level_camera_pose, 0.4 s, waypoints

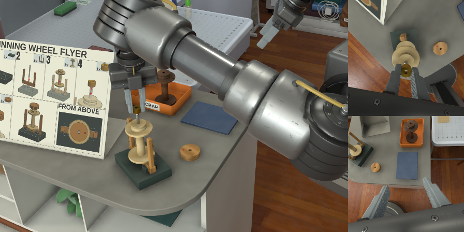R 217 609 1210, -53 84 13, 24 0 97, 66. L -124 690 1015, 0 100 0, 98 0 19, 20. Camera 898, -3 58 81, 100 4 0
R554652553447584513524500597066 L469672504500600500598500519020

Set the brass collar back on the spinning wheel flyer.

R554652552 L469673504500600500598500519000
